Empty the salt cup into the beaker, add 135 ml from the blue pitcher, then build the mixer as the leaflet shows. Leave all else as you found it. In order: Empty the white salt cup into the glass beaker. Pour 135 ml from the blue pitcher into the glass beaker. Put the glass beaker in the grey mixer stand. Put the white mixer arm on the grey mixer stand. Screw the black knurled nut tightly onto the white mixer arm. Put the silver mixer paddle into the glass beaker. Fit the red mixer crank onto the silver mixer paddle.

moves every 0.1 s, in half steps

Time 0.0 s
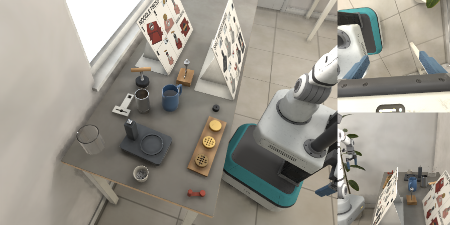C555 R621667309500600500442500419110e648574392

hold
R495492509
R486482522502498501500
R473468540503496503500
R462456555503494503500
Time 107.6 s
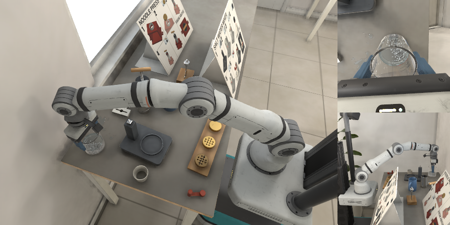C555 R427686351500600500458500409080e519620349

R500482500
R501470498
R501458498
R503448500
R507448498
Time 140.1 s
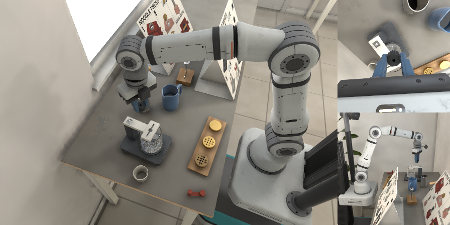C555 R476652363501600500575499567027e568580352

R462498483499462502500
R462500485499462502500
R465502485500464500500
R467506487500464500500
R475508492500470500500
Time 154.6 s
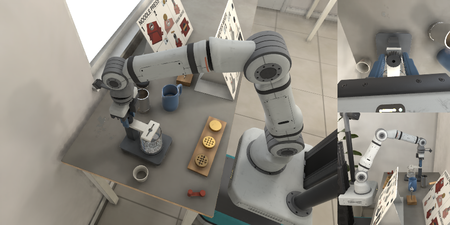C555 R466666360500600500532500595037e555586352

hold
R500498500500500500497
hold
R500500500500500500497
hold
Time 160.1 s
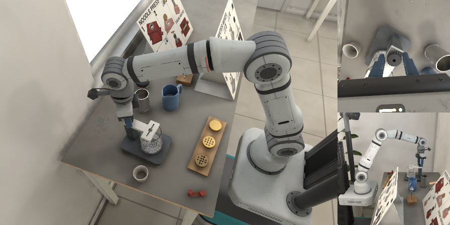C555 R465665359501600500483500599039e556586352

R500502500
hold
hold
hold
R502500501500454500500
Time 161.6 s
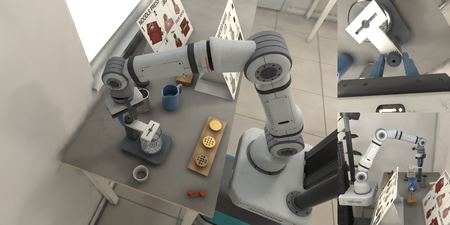C555 R465666359500600500422500437039e556586352

R500500500500388500500
R500500500500388500500
R500500500500388500500
R500498500500386500500
R500498500500386500500
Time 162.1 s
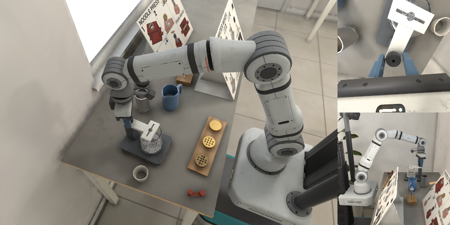C555 R465666359500600500514500401039e556586352

R500500500500388500500
R500500500500388500500
R500500500500388500500
R502500501500388500500
R503500500502386501500
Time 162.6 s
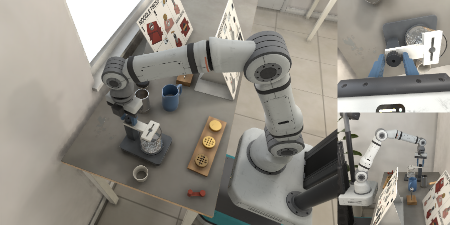C555 R466666359500600500592500461039e555586352

R501498498502386501500
R501498498500388500500
R500500500500388500500
R499500502500386500500
R500498500500386500500
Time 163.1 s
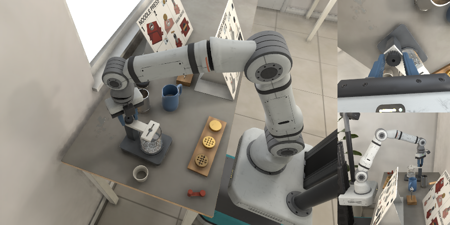C555 R466666359500600500580500560039e556586352

R500500500500388500500
R500500500500396500500
R500500500500434500500
R500500500500474500500
hold
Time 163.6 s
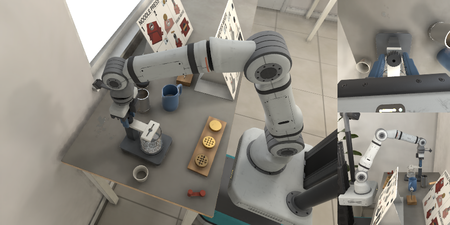C555 R466666359500600500531500595039e556586352

hold
R500500500500502500497
hold
R500500500500500500500
R500500500500500500497
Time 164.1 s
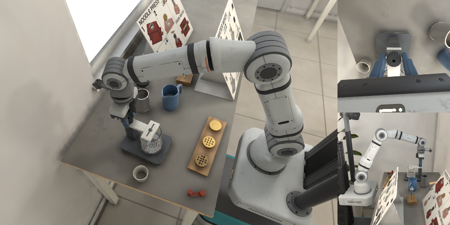C555 R466666359500600500532500595033e556586352

hold
R500500500500500500497
hold
R500498500500500500497
hold
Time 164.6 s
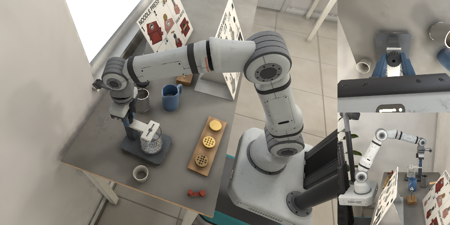C555 R466666360500600500532500595029e556586352

R500498500500500500497
hold
hold
hold
hold
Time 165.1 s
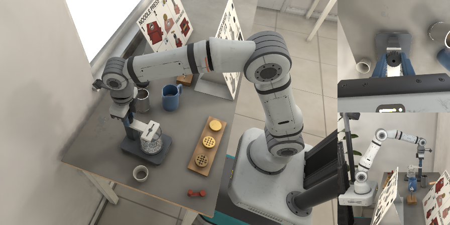C555 R466666360500600500532500595029e556586352

hold
hold
R500496500500546500500
R501496498500592500500
R501496498500612500500
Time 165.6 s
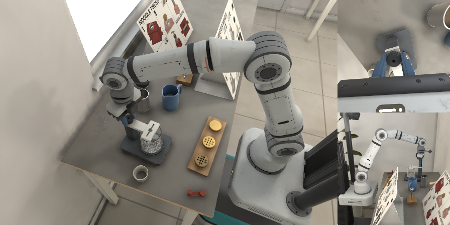C555 R466666359500600500568500573029e556586352

R500496500500612500500
R501496498500612500500
R501496498500612500500
R501496498500614500500
R501496498500614500500
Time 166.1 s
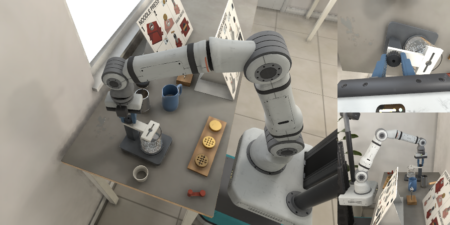C555 R466666359500600500598500479029e556586352

R501496498500614500500
R500496500500612500500
R500496500500612500500
R500496500500614500500
R500494500500614500500
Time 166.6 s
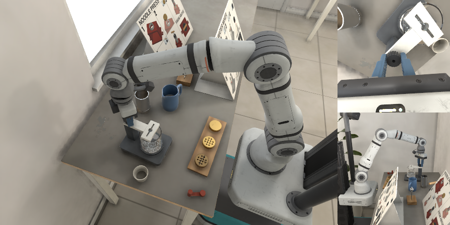C555 R465666359500600500532500405029e556586352

R500494500500612500500
R500494500500612500500
R500494500500614500500
R501494498500614500500
R501494498500612500500
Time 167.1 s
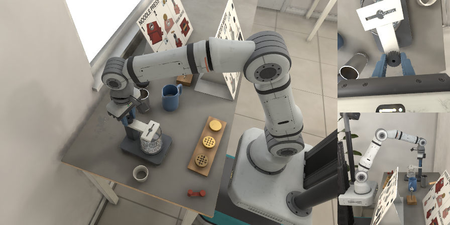C555 R465666359500600500435500424029e556586352

R501494498500612500500
R501494498500614500500
R501496498500614500500
R501496498500612500500
R501496498500612500500
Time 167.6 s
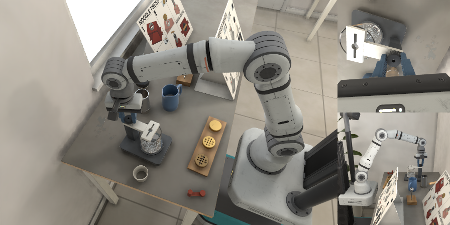C555 R465666360500600500401500517029e555586352

R501496498500614500500
R500496500500614500500
R500496500502614501500
R500496500502612501500
R500496500500604500500
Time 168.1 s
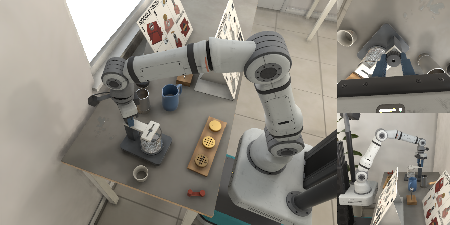C555 R465666360500600500464500593029e556586352

R500496500500568500500
hold
hold
hold
R500496500499500502509
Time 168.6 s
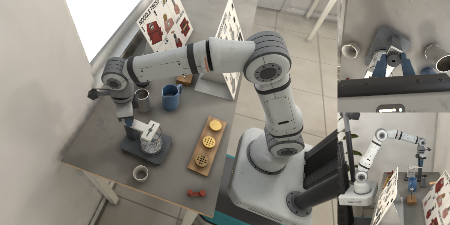C555 R465666360500600500484500599029e555586352

R500494500
hold
hold
hold
hold
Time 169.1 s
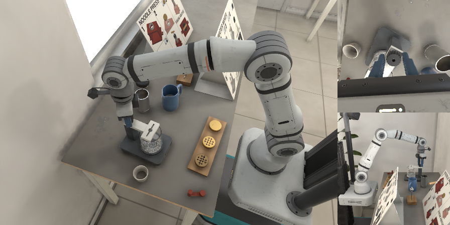C555 R465665360500600500484500599038e556586352

hold
hold
hold
hold
R500502500
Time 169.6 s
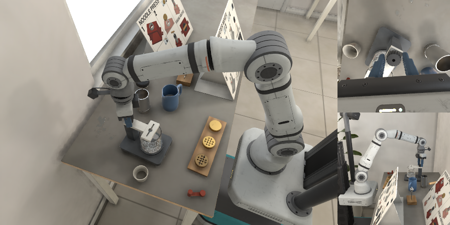C555 R465665360500600500484500599038e556586352

hold
hold
hold
R501498498500454500500
R501498498500408500500
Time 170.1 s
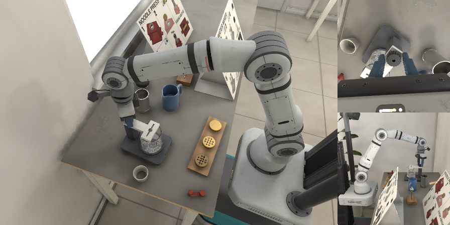C555 R465666360500600500462500593038e556586352

R500498500500388500500
R500498500500388500500
R500500500500388500500
R501500498500386500500
R500500500500386500500
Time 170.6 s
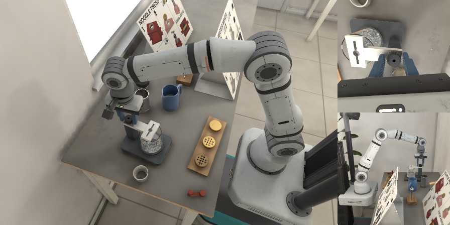C555 R465666359500600500401500515038e556586352

R500500500500388500500
R502500501500388500500
R502500501500388500500
R500498500500386500500
R500498500500386500500
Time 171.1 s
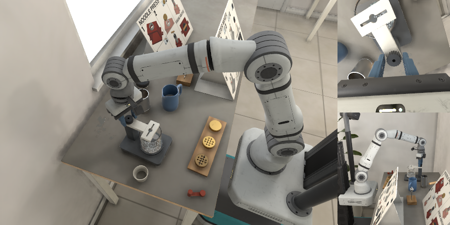C555 R465665359500600500437500423038e556586352

R501500498500388500500
R500500500500388500500
R500500500500388500500
R500500500500388500500
R500498500500386500500
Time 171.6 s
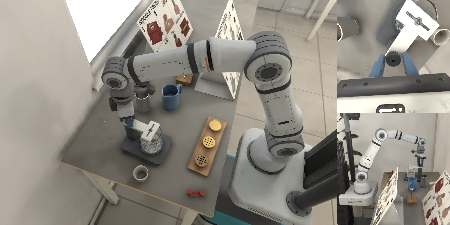C555 R465666359500600500534500406038e556586352

R500498500500386500500
R500500500500388500500
R502500501500388500500
R500500500500386500500
R500498500500386500500
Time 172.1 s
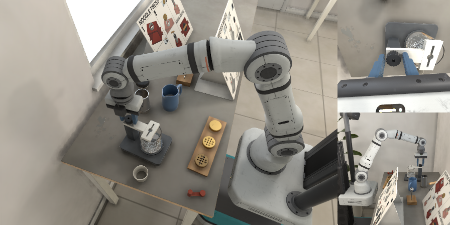C555 R466665359500600500598500481038e556586352

R500500500500388500500
R502500501500388500500
R501500498500388500500
R501500498500388500500
R500500500500386500500
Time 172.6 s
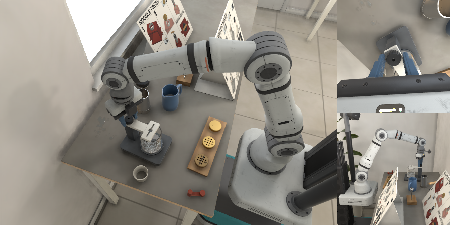C555 R466666359501600500567499575038e556586352

R500500500499394502500
R500500500499434502500
R500498500500474500500
hold
hold
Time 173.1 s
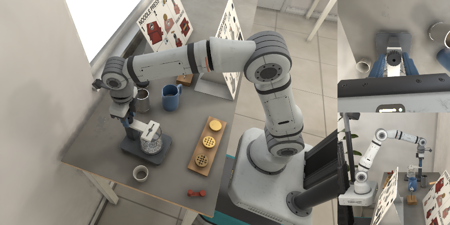C555 R466665359500600500531500595038e556586352

R500500500500502500497
hold
hold
R502500501500500500497
hold
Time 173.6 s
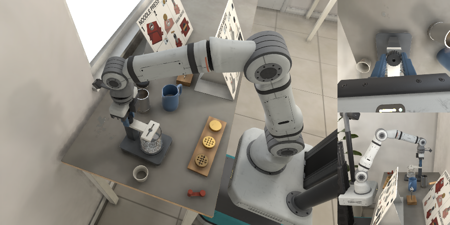C555 R466666360500600500532500595032e556586352

R500500500500500500497
hold
R501498498500500500497
hold
hold
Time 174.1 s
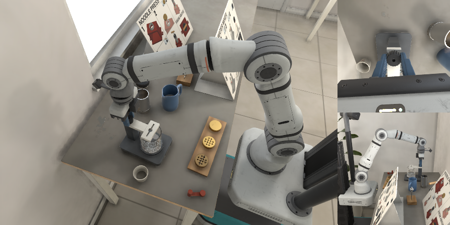C555 R466666360500600500532500595029e556586352

R501498498500500500497
hold
hold
R501498498500546500500
R501498498500592500500
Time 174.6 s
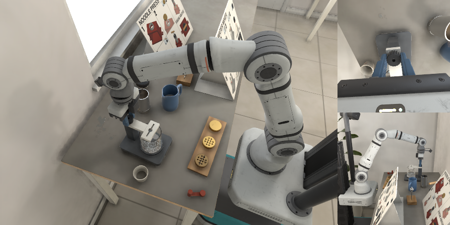C555 R466666359500600500552500586028e556586352

R501498498500612500500
R501498498500614500500
R501498498500614500500
R501498498500614500500
R501498498500614500500
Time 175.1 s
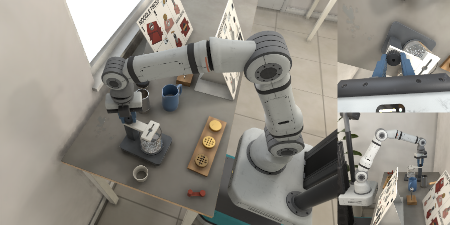C555 R466666359500600500600500499028e556586352

R502498501500612500497
R502498501500612500500
R502498501500614500497
R503498500500614500500
R503498500500612500500
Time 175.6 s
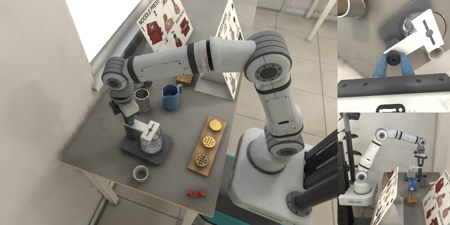C555 R465666359499600500551500414028e556586352

R503498500500612500500
R504498501500614500500
R504498498498614499500
R504498498498614499500
R504498498498612499500
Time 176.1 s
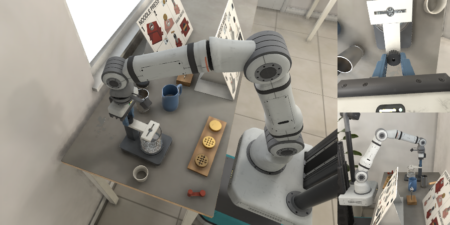C555 R465666359499600500451500413028e556586352

R504498498500612500500
R503498497500614500500
R503498497498614499500
R503498497498612499500
R503498497500612500500
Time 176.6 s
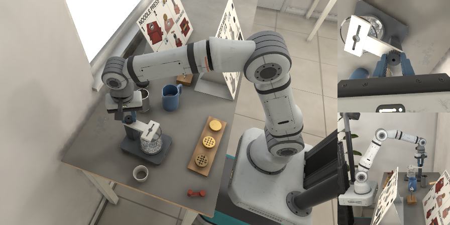C555 R465666360500600501400500497028e556586352

R503498497500614500500
R503498497499614502500
R500498497499612502500
R500498497500612500500
R500498497500614500500
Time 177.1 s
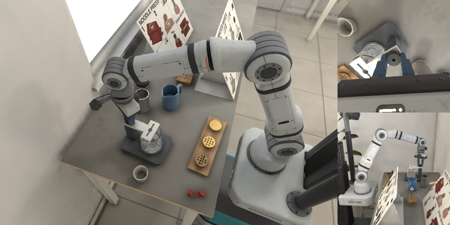C555 R465666360500600501446500584028e556586352

R500498497499606502500
R498498499499566502500
R498498499500526500500
hold
hold
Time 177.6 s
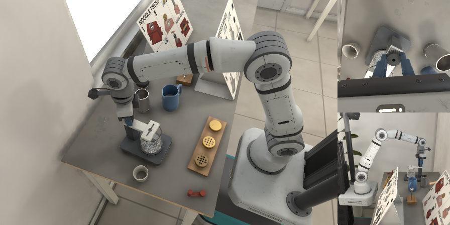C555 R466666360501600500484500599028e556586352

R498498499500498500510
hold
R498500499
hold
hold
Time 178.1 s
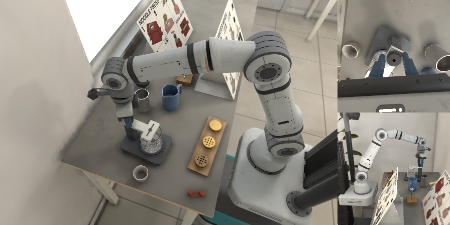C555 R465666360501600500484500599038e555586352

hold
R503500500500456500500
R503500500500412500500
R500498500499394502500
R499498502499394502500
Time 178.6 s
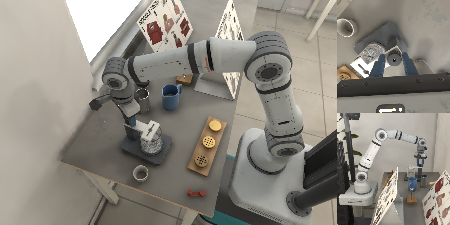C555 R465666359500600500431500572038e556586352

R499498502500394500500
R498500499500392500500
R498500499500392500500
R500500500500394500500
R501498498500394500500
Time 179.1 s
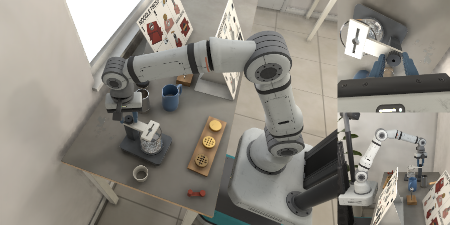C555 R465666359500600500402500483038e556586352

R501500498500392500500
R502500501500392500500
R499500502500394500500
R500500500500394500500
R500500500500392500500
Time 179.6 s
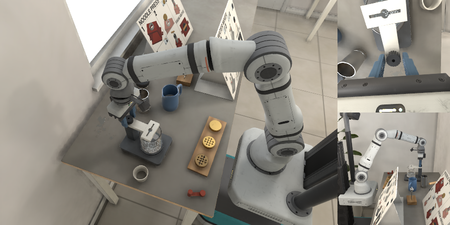C555 R465666359500600500460500408038e556586352

R502500501500392500500
R500500500500400500500
R501500498500438500500
R501498498502476501500
hold
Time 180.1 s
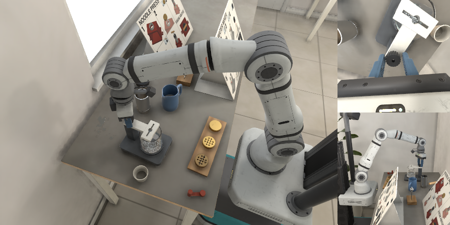C555 R465666359499600500517500401038e556586352

R500500500
R499500502500502500492
hold
hold
hold
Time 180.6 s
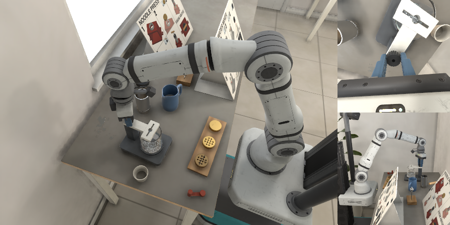C555 R465666359499600500516500401030e556586352

R500500500500500500492
hold
hold
hold
R501500498500500500492
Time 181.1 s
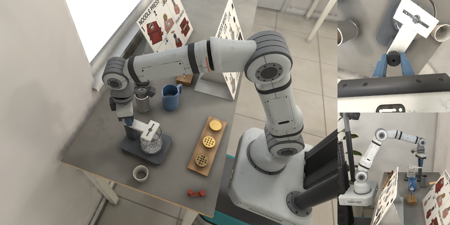C555 R465666359499600500516500401027e556586352

hold
hold
R501500498498528499500
R501498498498552499500
R501498498500542500500
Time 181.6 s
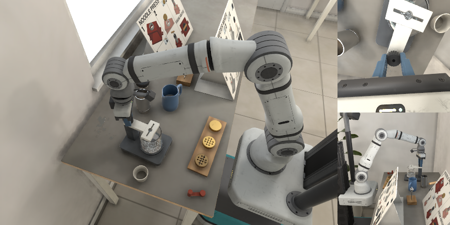C555 R465666359499600500493500400027e556586352

hold
hold
hold
R501498498500530500500
R501498498498554499500
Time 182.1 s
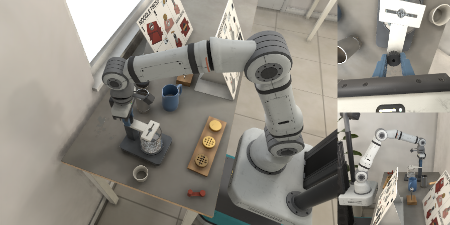C555 R465666359500600500476500403027e556586352

R501498498498540499500
R501498498500516500500
hold
hold
R501498498500528500500
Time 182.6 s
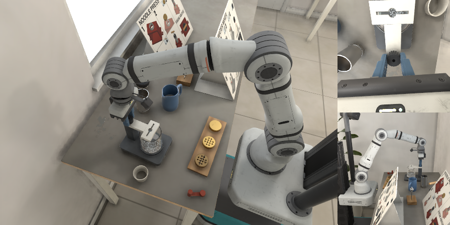C555 R465666359500600500463500407027e556586352

R501498498500552500500
R501498498500540500500
R501498498500516500500
hold
hold
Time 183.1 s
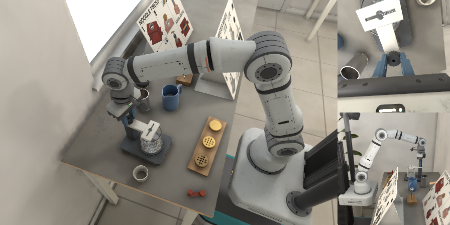C555 R465666359500600500442500419027e556586352

R501498498500528500500
R501498498500552500500
R501498498500542500500
hold
hold
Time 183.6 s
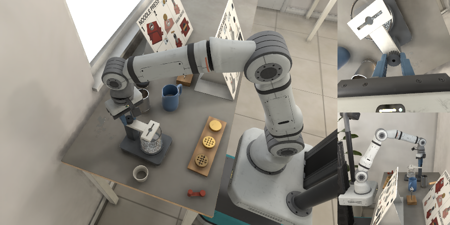C555 R465666359500600500423500437027e556586352

hold
R501498498500528500500
R501498498500554500500
R501498498500542500500
hold
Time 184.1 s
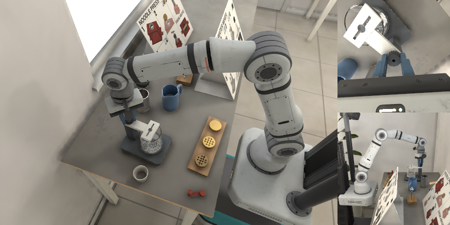C555 R465666359500600501409500458027e556586352

hold
hold
R501500498500528500500
R501500498500554500500
R501500498500542500500
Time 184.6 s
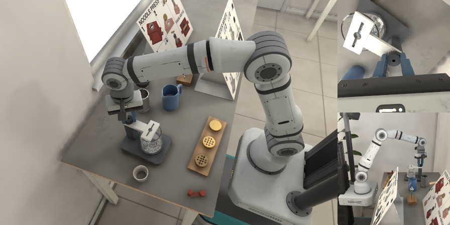C555 R465666359500600501402500481027e556586352

hold
hold
hold
R501500498500530500500
R501500498500554500500
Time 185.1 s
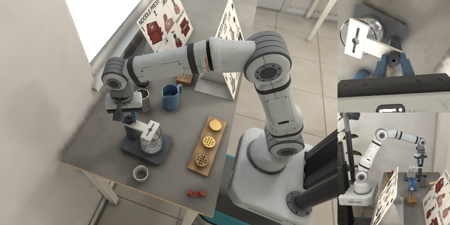C555 R465666359500600501400500497027e556586352

R501500498500542500500
hold
hold
hold
R501500498500528500500
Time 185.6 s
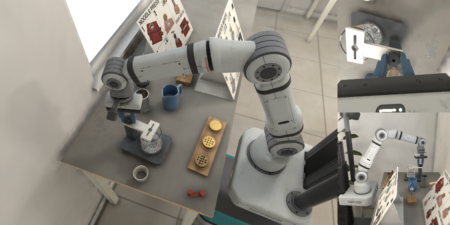C555 R465666359500600500401500512027e555586352

R501500498500554500500
R501500498500542500500
hold
hold
hold
